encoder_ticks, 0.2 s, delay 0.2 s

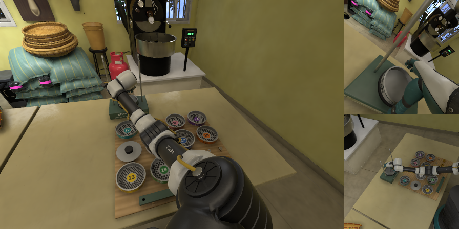R joints 50 33 57 3 -69 29, 603 -596 84, 5 -6 -100, 70 -71 8, 96, tips 16 -21 119, 21 123 112, 4 121 116, -13 116 116, -28 115 94. Torso joints 300. Base. Head -62 38. Camera 68 -81 588, 32 -69 -65, -88 -47 6
2614,2418,2695,2085,1263,2373,96,16,-21,119,21,123,112,4,121,116,-13,116,116,-28,115,94,300,0,0,2048,1345,2486

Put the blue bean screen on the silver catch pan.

2458,2470,3010,2151,1092,2450,96,16,-29,114,21,121,114,4,123,114,-13,123,111,-29,119,90,300,0,0,2048,1347,2485
